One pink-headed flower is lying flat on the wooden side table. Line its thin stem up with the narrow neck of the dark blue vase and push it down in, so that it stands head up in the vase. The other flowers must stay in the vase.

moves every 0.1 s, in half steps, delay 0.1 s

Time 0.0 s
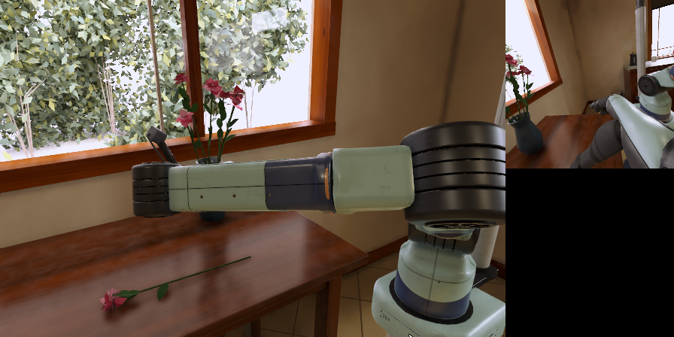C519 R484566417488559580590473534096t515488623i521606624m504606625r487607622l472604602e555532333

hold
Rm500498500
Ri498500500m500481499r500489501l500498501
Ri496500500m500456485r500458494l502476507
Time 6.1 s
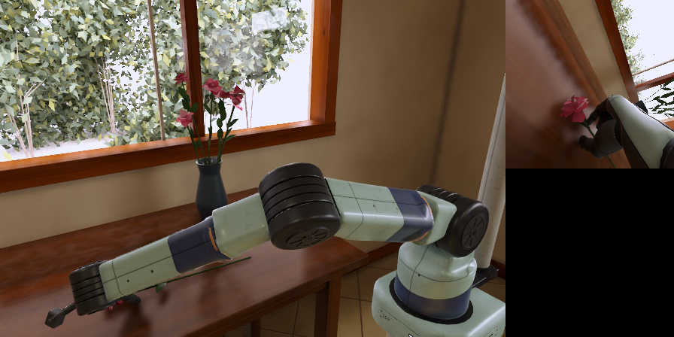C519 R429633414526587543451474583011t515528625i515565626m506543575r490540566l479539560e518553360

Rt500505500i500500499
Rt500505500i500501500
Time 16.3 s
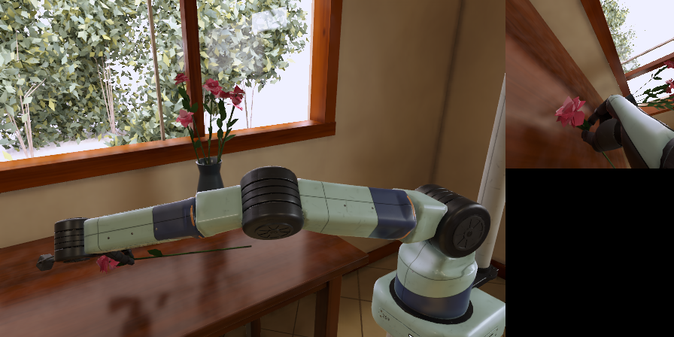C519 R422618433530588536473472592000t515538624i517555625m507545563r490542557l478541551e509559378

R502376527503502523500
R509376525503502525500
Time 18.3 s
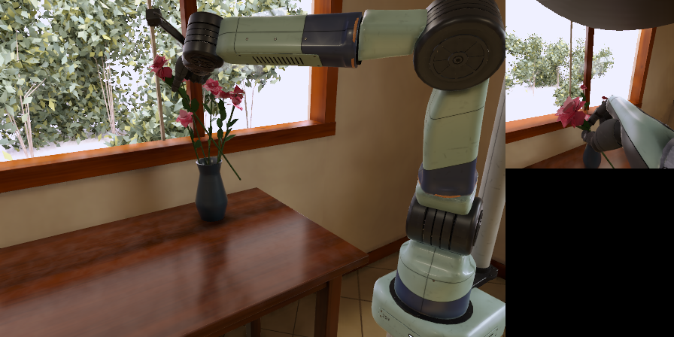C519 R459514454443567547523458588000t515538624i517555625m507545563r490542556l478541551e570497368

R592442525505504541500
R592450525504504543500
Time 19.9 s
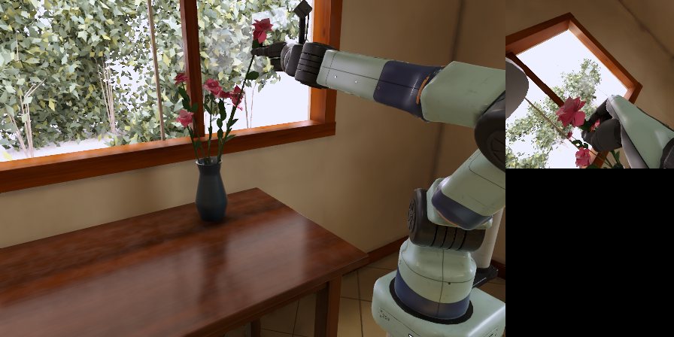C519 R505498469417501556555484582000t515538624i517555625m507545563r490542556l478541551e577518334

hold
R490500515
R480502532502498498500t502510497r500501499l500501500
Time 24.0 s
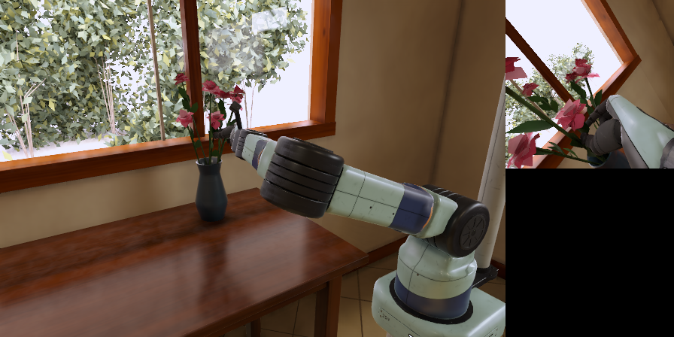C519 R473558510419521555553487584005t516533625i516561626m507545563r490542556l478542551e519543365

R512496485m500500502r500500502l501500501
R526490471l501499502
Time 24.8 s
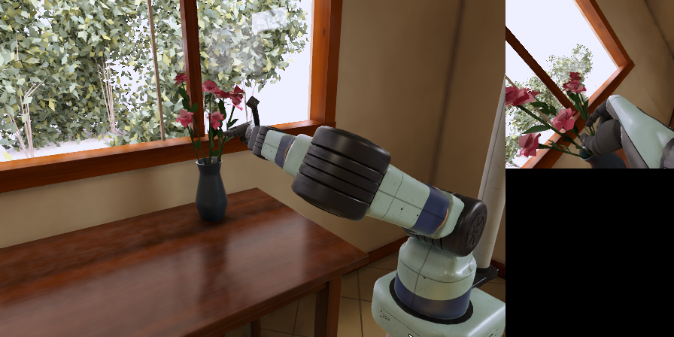C519 R486553495419521555553487584006t515532625i515561626m507544571r490542563l478540557e531536351

R519492478m500500502l501500501
Rm500500502
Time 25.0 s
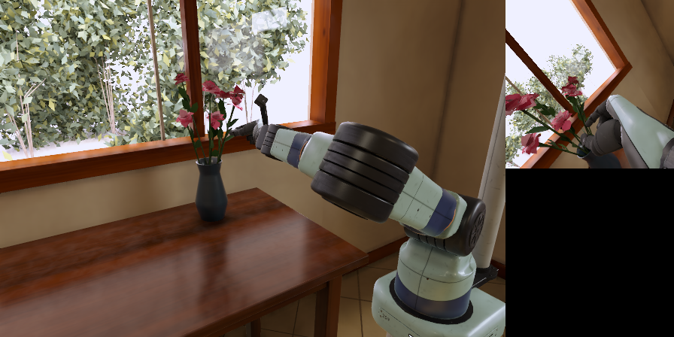C519 R489552492419521555553487584006t515532625i515561626m506544572r490542564l478540558e536535347

Rr500499501
R500500500l500499501
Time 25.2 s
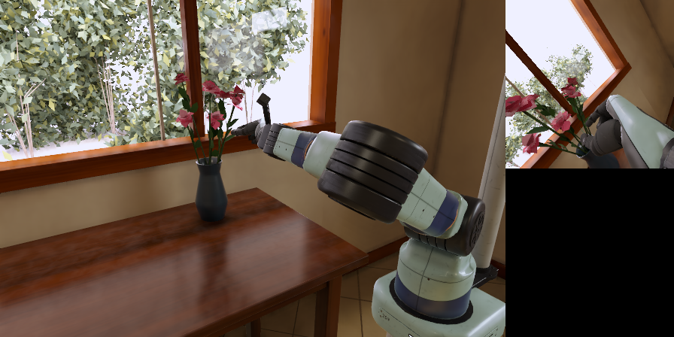C519 R491552490419521555553487584006t515532625i515561626m506544574r490541565l479540559e537534346

Rr500499501
R496494497t500497500i500503500
R491480493504502503500
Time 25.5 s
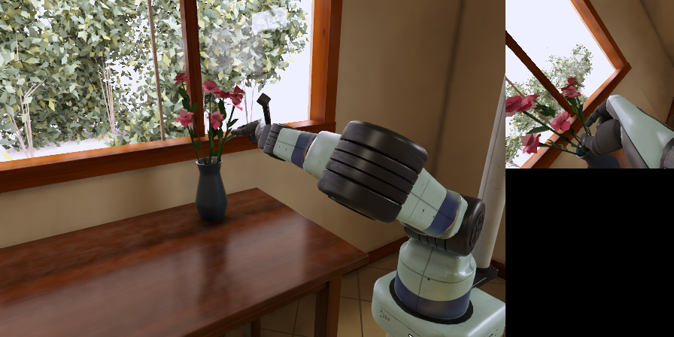C519 R491552490419521555553487584006t515532625i515561626m506544574r490541565l478539559e537534346

R483464490509504505500
R473454488515508510500
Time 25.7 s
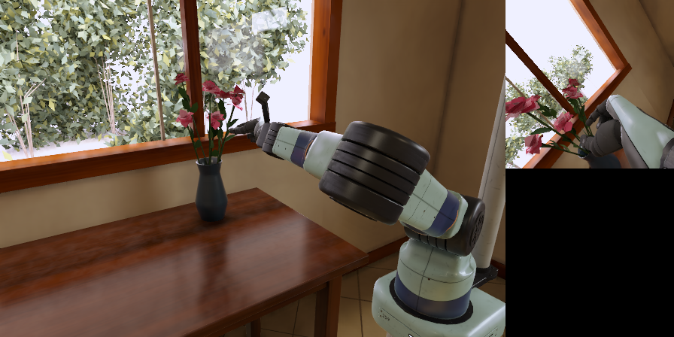C519 R490549489419520556554486583009t515529625i516563626m506544574r490540566l478539559e537534345

R465448493520510515500
R458446496524512519500
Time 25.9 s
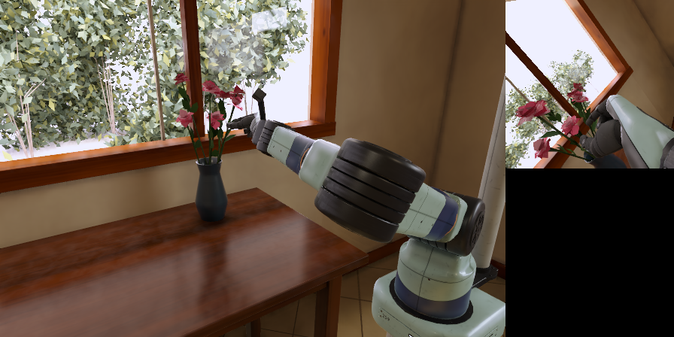C519 R487545488420514559557484581010t515529625i516564626m506544574r490540566l478539559e536539344

R455448502524512519500
R455454508518510515500
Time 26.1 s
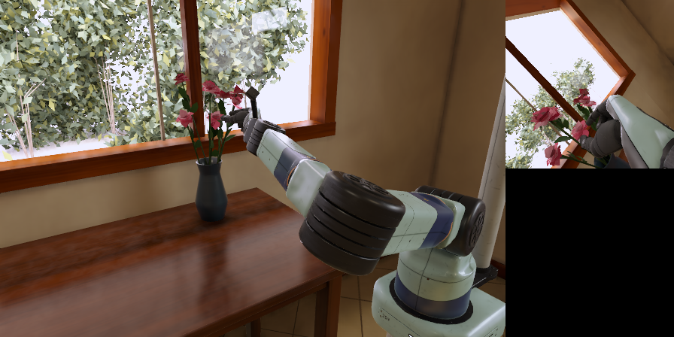C519 R484539488422505562561482577010t515529625i516564626m506544574r490540566l478539559e531549343

R458464512513506510500
R466474515
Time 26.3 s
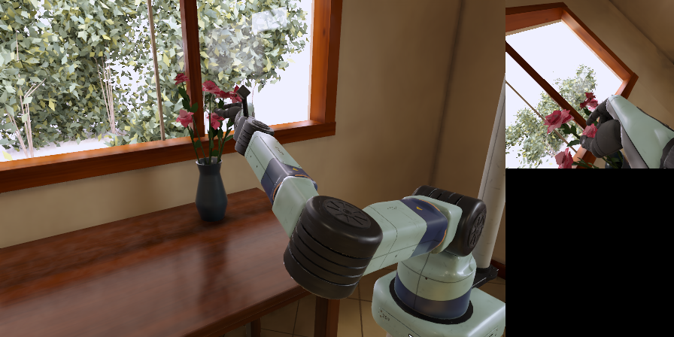C519 R480535489424498565564480574010t515529625i516564626m506544574r490540566l478539559e526558344

R476484513
R489492509
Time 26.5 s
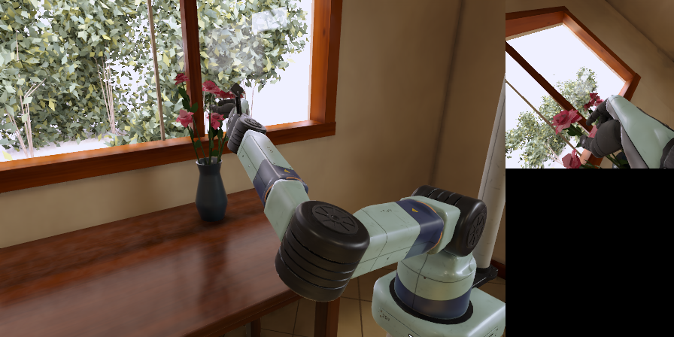C519 R476532491424496565565480574010t515529625i516564626m506544574r490540566l478539559e524561346

hold
hold
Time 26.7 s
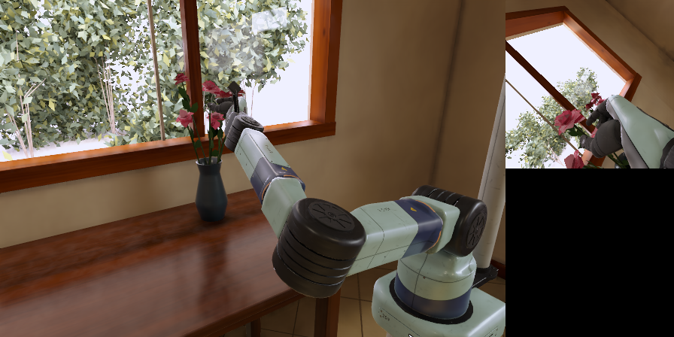C519 R475532491424495565565480574010t515529625i516564626m506544574r490540566l478539559e523561348

hold
R493496505
R488494511
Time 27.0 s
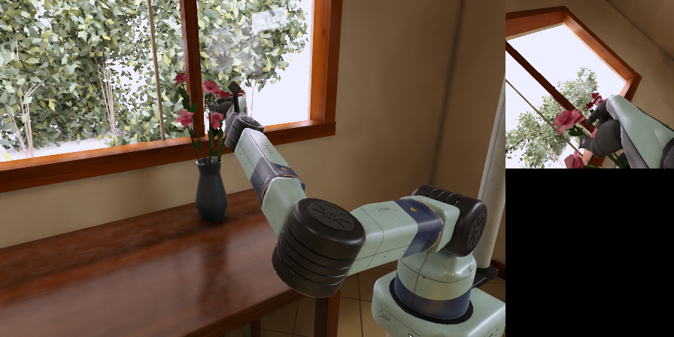C519 R475532491424495565565480574010t515529625i516564626m506544574r490540566l478539559e523561348

R484492514
R484494512
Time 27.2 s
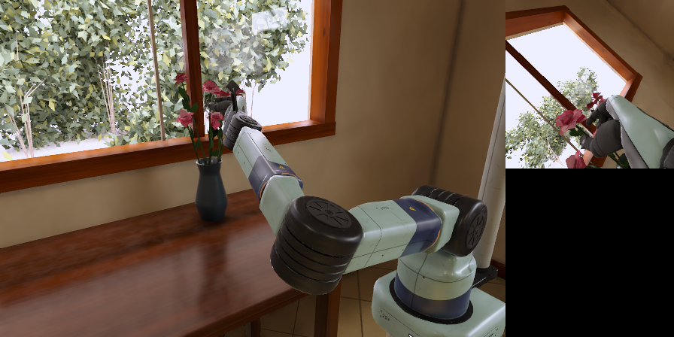C519 R474531492424495565565480574010t515529625i516564626m506544574r490540566l478539559e522561349

R486494510
R491496507
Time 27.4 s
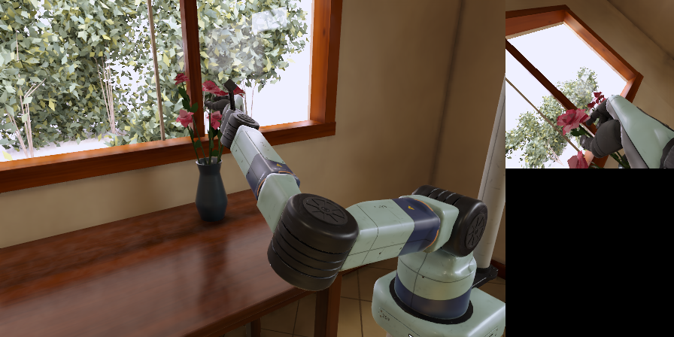C519 R473531494424495565565480574010t515529625i516564626m506544574r490540566l478539559e521560350

hold
hold
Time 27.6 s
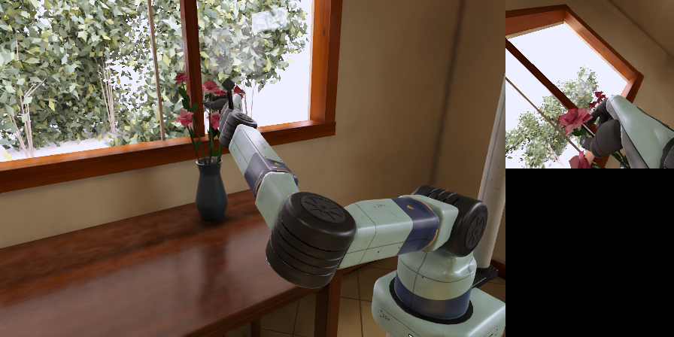C519 R472530494424495565565480574010t515529625i516564626m506544574r490540566l478539559e521560351

hold
Rt500507500i500494500
hold
Ri500494500
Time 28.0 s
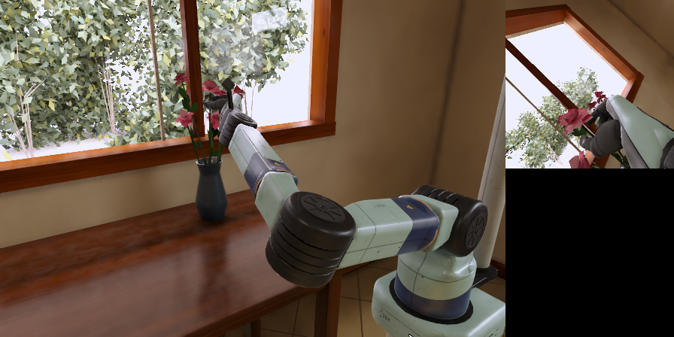C519 R472530494424495565565480574009t515530625i516563626m506544574r490540566l478539559e521560351

Rt500506500i501494500
Rt500505500i501494500
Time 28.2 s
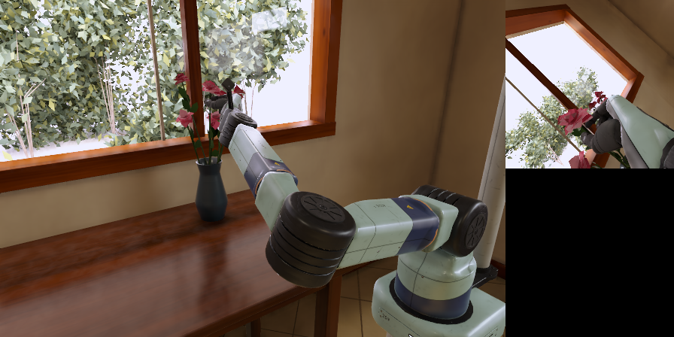C519 R472530494424495565565480574002t515534625i516559626m506544574r490540566l478539559e521560351

Rt500505500i501494500
Rt500504499
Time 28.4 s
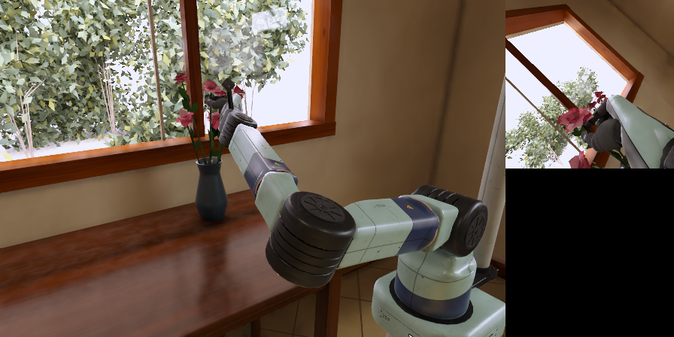C519 R472530494424495565565480574000t515538625i516555626m506544574r490540566l478539559e521560351

Rt501506498i501494498m500500499
Rt501510496i502490496m500500497r500500497l501500497
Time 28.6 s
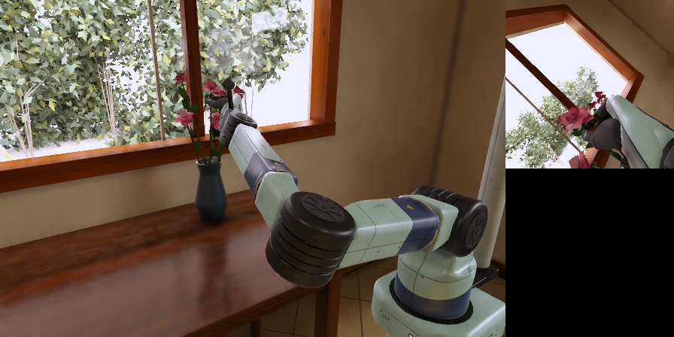C519 R472530494424495565565480574000t515539625i517553626m506544574r490540566l478539559e521560351

hold
Ri501494497m500500497r500500497
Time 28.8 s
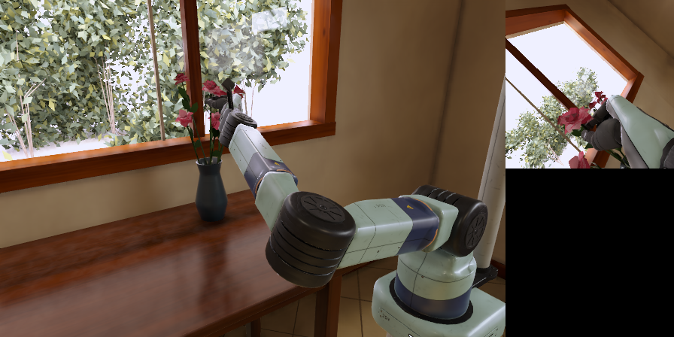C519 R472530494424495565565480574000t515538625i517551625m506544573r490540565l479539559e520560351

Ri500496498m500500497r500500497l501501497
Rm500500497
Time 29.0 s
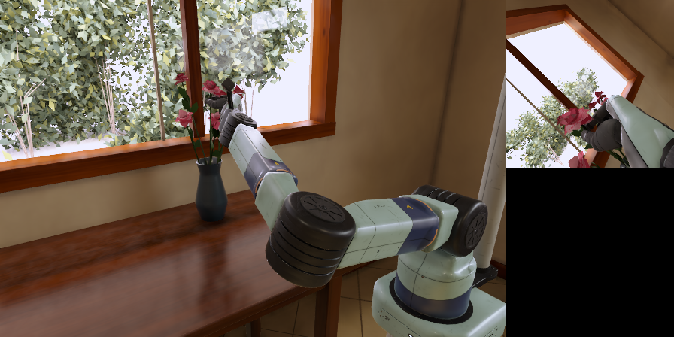C519 R472530494424495565565480574000t515538625i518550625m506544571r490540563l479539557e520560351

R498498502500502500500
R495498503500504502500m500500497r500501497l500500498
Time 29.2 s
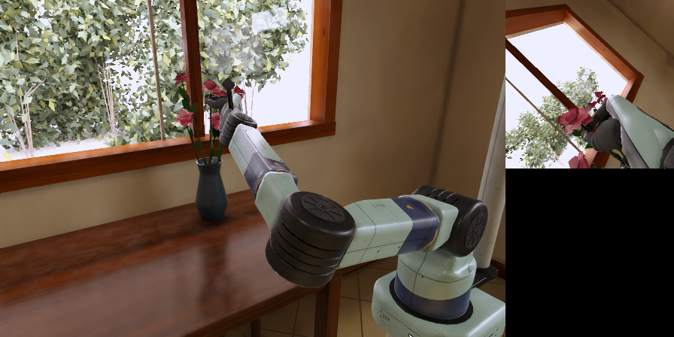C519 R472530494424495565565480574000t515538625i517550625m506544570r490540562l479540555e520560351

R495498503499508504500
R496500499499514506500
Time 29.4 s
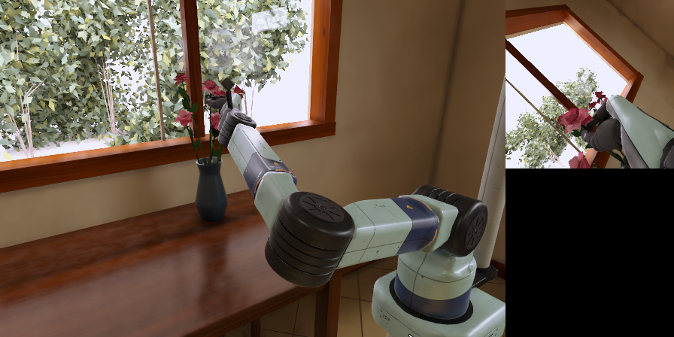C519 R472530495425495566565480573000t515538625i517550625m506544568r490541560l479540554e520560352

R498500498497520508500m500500497r500501498l500501498
R497502495497526510500
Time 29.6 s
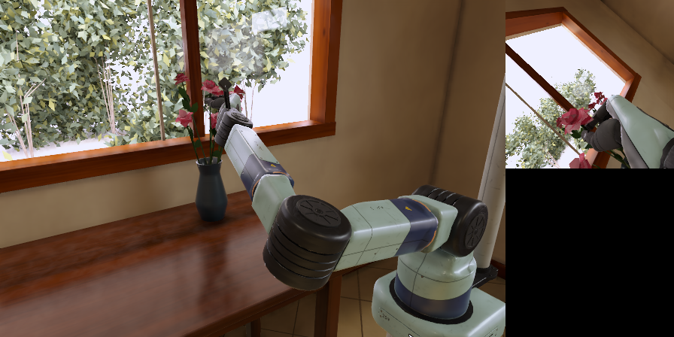C519 R471530495427494568567481571000t515538625i517550625m506544567r490541559l479540553e519563352

R496502497496532512500
R494502497496534512500m500501498r499501499l500501499
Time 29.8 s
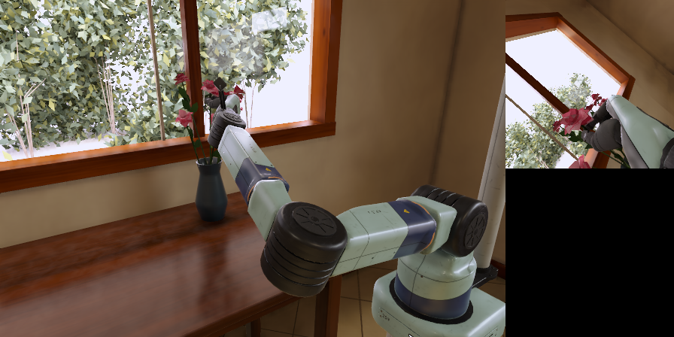C519 R472530495433493574574485565000t515538625i517550625m506544565r490542557l479541552e518566353

R496500497496536512500
R497500495496534514500
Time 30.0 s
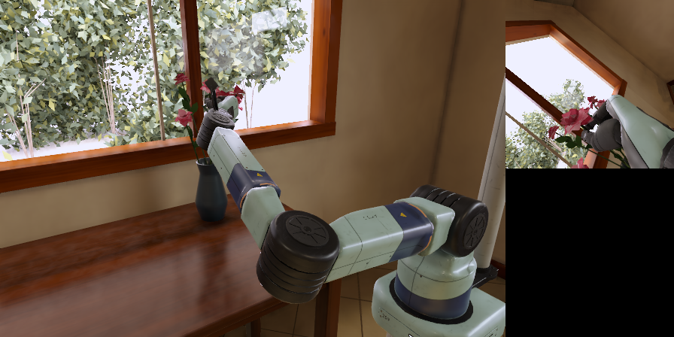C519 R471530495442491581581488557000t515538625i517550625m506544564r490542557l478541551e516570355

R497500495496534514500
R496500497496532512500
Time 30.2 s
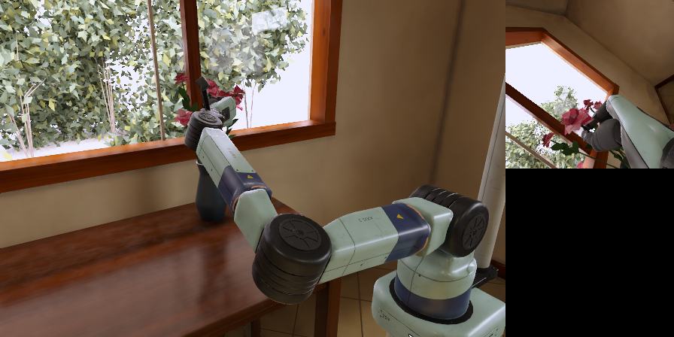C519 R471530495452490587588492547000t515538625i517550625m506545563r490543556l478542551e514572358

R494502499497526508500
R496500499499520508500
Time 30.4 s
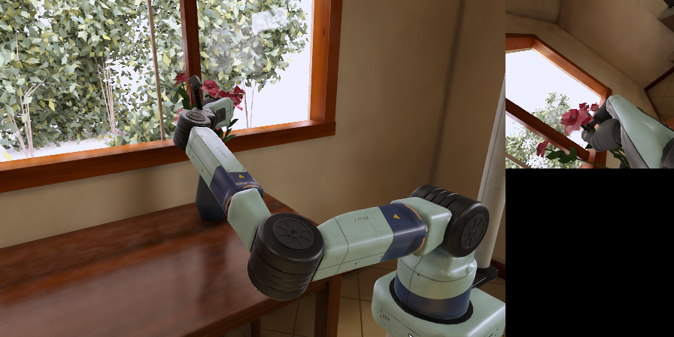C519 R472530494459490591591496540000t515538625i517550625m506545563r489543556l478542551e513573361

R498500500499514506500
R500500500499510504500
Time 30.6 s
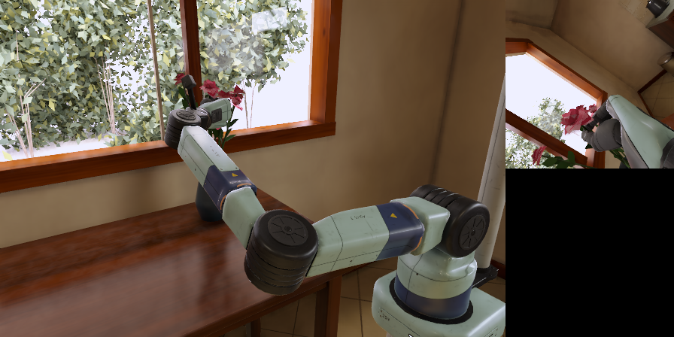C519 R471530494469490594595499532000t515538625i517550625m506545563r489543556l478542551e511573364

R498500500500506502500
R500500500
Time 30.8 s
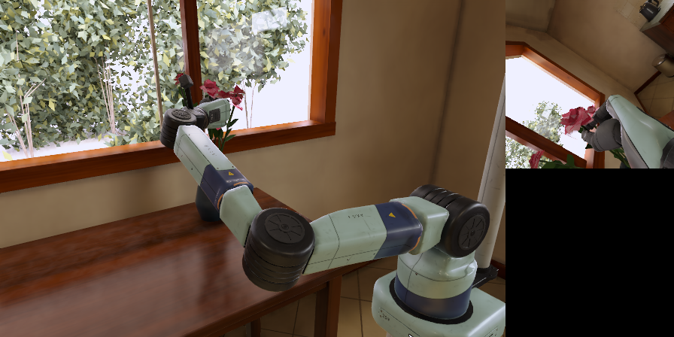C519 R471530494472489595596501528000t515538625i517550625m506545563r489543556l478542551e511573366

hold
hold
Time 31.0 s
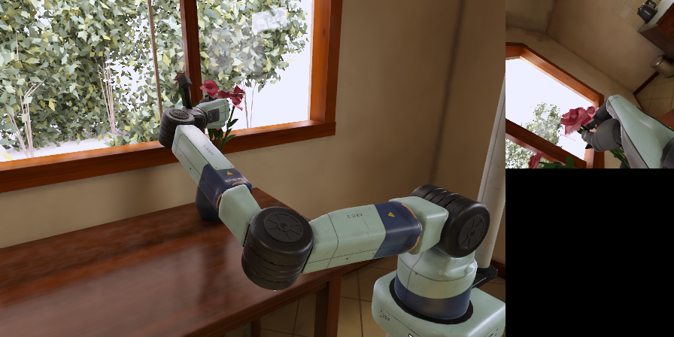C519 R471530494474489596596501527000t515538625i517550625m506545563r489543556l478542551e510573367

Rt501508498i501498499
Rt500502499i500499500
Rt500499500i500501501
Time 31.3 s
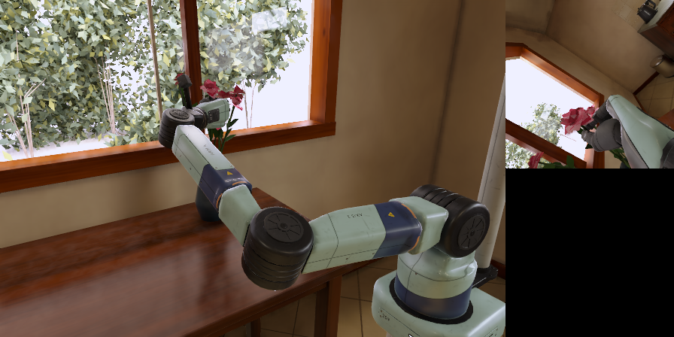C519 R472530494474489596596501527000t515538625i517550625m506545563r489543556l478542551e510573366

Rt500497500i499503501
Rt500495500i499506501m500500501
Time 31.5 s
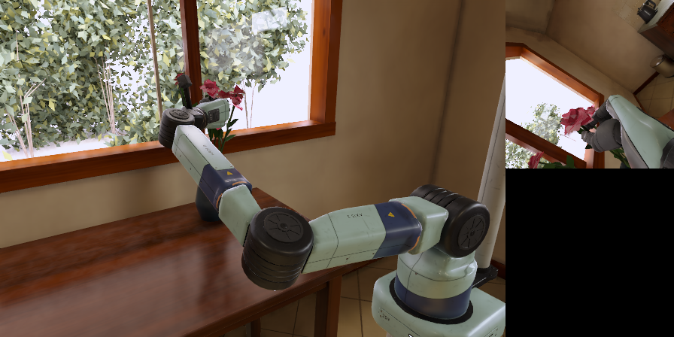C519 R472530494473489596596501527000t515537625i517550625m506545563r489543556l478542551e510573366

Rt500488499i498516500m500499505r500499504l500499501
Rt500491500m500498507l501498505
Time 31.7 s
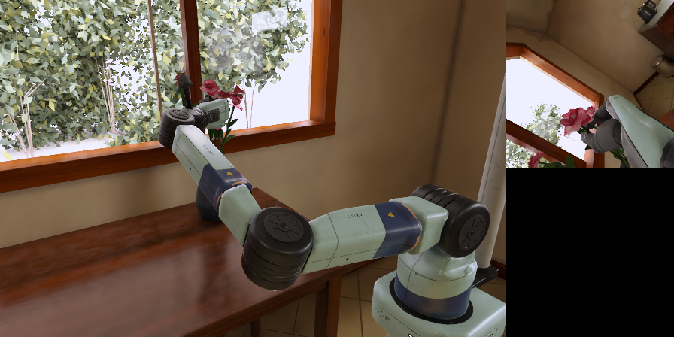C519 R472530494473489596596501527000t515534625i517552626m506545563r489543556l478542551e510573366

Rt500498500i499510500m500498508r501497505l500498504
Ri500503499m500500505r501497504
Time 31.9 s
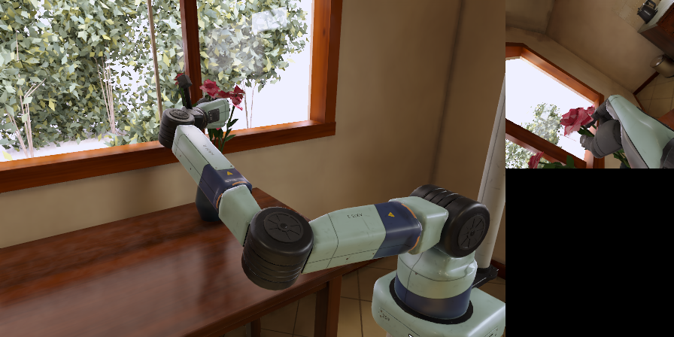C519 R472530494473489596596501527011t515527624i515561626m506544567r490542559l478540552e510573366

Rm500500504r500498503l501498503
Ri500498499r500500502l501499503
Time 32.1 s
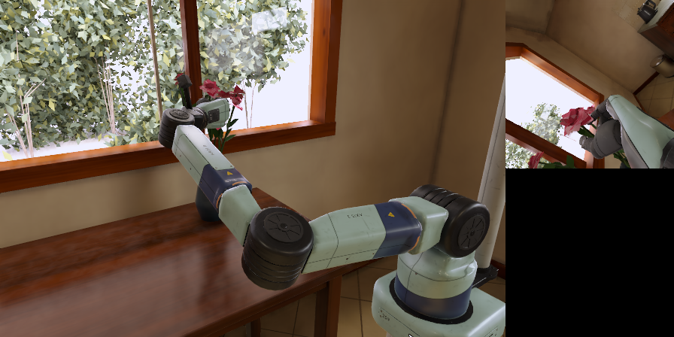C519 R472530494473489596596501527011t515528625i515565626m506543571r490540562l478539555e510573366

Rm500500502r500500502
R500500498r500501502
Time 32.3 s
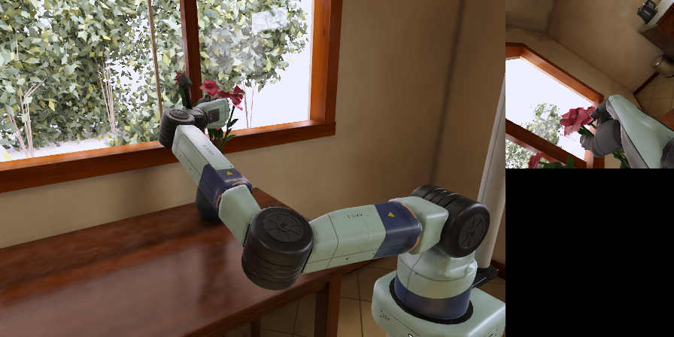C519 R472530494473489596596501527010t515529625i516564625m506543573r490539563l479538556e510573366

R504504488l500500501
R507508475l500500501
